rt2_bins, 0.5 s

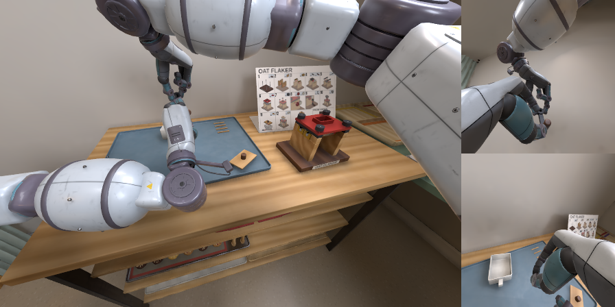R 806 114 234, 16 19 -97, 76 -64 0, 7, tips 22 39 153, 24 78 154, 9 56 79. L 722 82 194, 97 5 -24, -22 -26 -94, 18, tips 22 -31 153, 22 -85 154, 8 -54 93. Camera 264 -9 398, 78 -8 -62, -11 -99 0

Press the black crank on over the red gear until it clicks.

0 128 122 131 128 128 130 255 128 128 128 128 128 128 128 128 128 129 133 131 128 132 128 215 128 128 128 128 128 128 128 128 128
